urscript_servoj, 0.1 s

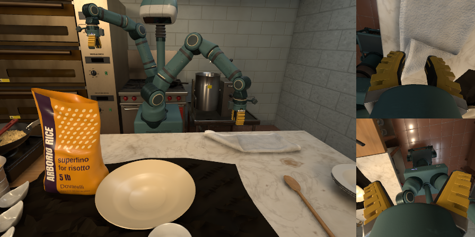R joints -44 19 6 77 -15 100 49, 390 48 448, 0 0 -100, 0 -100 0, 87. L joints 31 -43 -107 103 -30 53 48, -385 374 111, -1 0 -100, 0 100 0, 37. Torso joints 127. Camera 5 1302 490, -8 -93 -36, -100 8 2
servoj([-0.7596, 0.3335, 0.1049, 1.3382, -0.2626, 1.7377, 0.8545]) # right
rq_move(1) # right
servoj([0.5497, -0.7453, -1.8725, 1.7993, -0.5216, 0.9170, 0.8327]) # left
rq_move(145) # left
set_torso([0.127])

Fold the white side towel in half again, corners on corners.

servoj([0.5512, -0.7561, -1.8645, 1.8002, -0.5370, 0.9187, 0.7953]) # left
rq_move(136) # left
